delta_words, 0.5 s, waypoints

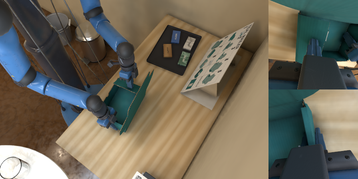R -144 1091 367, 33 93 -17, -45 0 -89, 13. L -63 983 550, 4 97 -24, -45 -20 -87, 0. Base. Camera 1912, -4 88 47, 100 4 0

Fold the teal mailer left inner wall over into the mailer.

R down 2 near 1 tipaway 0 close 9 L left 3 down 20 near 8 tipaway 1 tipright 2 B500500500
